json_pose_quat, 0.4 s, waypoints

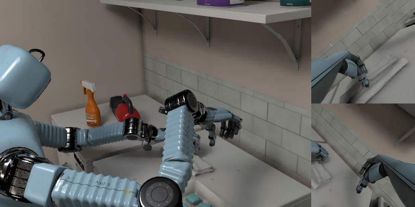R 660 -150 195, 11 3 -99, 96 26 11, 44, tips 16 59 128, 25 119 128, 6 119 127, -11 120 122, -28 123 106. L 688 75 34, 27 -5 -96, -95 17 -27, 30, tips 16 -66 127, 24 -112 127, 7 -112 127, -11 -113 123, -28 -116 106. Camera 22 -982 695, 43 84 -34, 88 -47 -6
{"right": {"position": [0.660, -0.150, 0.195], "rotation": [0.033, 0.608, 0.792, 0.044], "gripper": 0.044, "thumb": [0.016, 0.059, 0.128], "index": [0.025, 0.119, 0.128], "middle": [0.006, 0.119, 0.127], "ring": [-0.011, 0.120, 0.122], "little": [-0.028, 0.123, 0.106]}, "left": {"position": [0.688, 0.075, 0.034], "rotation": [0.088, -0.637, 0.758, -0.106], "gripper": 0.030, "thumb": [0.016, -0.066, 0.127], "index": [0.024, -0.112, 0.127], "middle": [0.007, -0.112, 0.127], "ring": [-0.011, -0.113, 0.123], "little": [-0.028, -0.116, 0.106]}}

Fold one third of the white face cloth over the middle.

{"right": {"rotation": [0.035, 0.611, 0.790, 0.047], "thumb": [0.016, 0.059, 0.127], "little": [-0.028, 0.122, 0.106]}, "left": {"position": [0.696, 0.074, 0.034], "rotation": [0.088, -0.637, 0.758, -0.105], "gripper": 0.031}}
